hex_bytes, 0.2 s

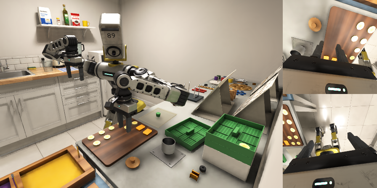R -400 224 896, 0 100 0, -83 0 55, 110. L -70 357 557, 1 100 -1, -72 1 69, 41. Base. Camera 486, 0 35 94, 100 0 0

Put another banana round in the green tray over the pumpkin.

8008008008008008000009209CC89F7DF8037FFA0F800800800
